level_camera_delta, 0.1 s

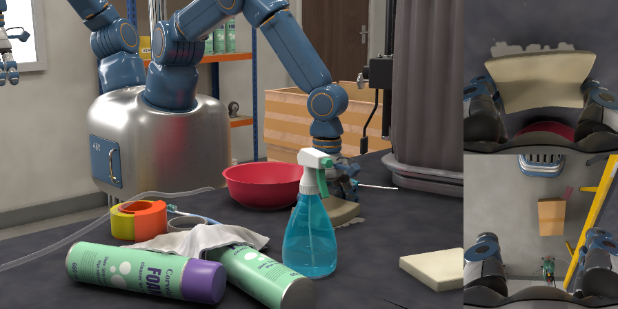R -572 127 1474, 0 100 0, 62 0 -79, 115, tips 0 -72 116, 15 70 117, -15 70 117. L 191 393 1226, -1 100 0, -79 0 -62, 111, tips 0 66 116, 15 -67 118, -15 -67 117. Camera 429, -1 22 97, 100 2 0

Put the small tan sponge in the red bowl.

R500500500 L489474504500500500484t500497501i500503501m500502501
